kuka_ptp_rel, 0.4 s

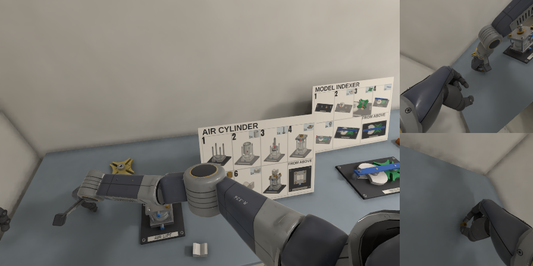R joints -25 65 -79 33 51 -40 26, 549 233 15, 1 0 -100, 75 66 0, 1, tips 15 35 124, 16 58 125, 6 44 69, -10 40 61, -21 39 55. L joints 98 85 -83 118 89 -61 -1, 397 334 232, 0 0 -100, -94 34 -1, 12, tips 15 -28 124, 15 -66 125, 7 -44 74, -10 -40 66, -21 -39 60. Torso joints 653. Base. Head -18 42. Camera 113 -23 671, 71 -23 -67, -31 -95 0

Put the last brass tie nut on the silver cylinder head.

R: PTP_REL {A1 0.80, A2 0.48, A3 0.03, A4 1.74, A5 -0.45, A6 -1.26, A7 0.63}
R: GRIP(0.0)
R: SET_middle({middle_x 0.1, middle_y 0.2, middle_z -2.8})
R: SET_ring({ring_x 0.1, ring_y 0.4, ring_z -1.5})
R: SET_little({little_x -0.4, little_y 1.3, little_z -2.0})
L: GRIP(11.1)
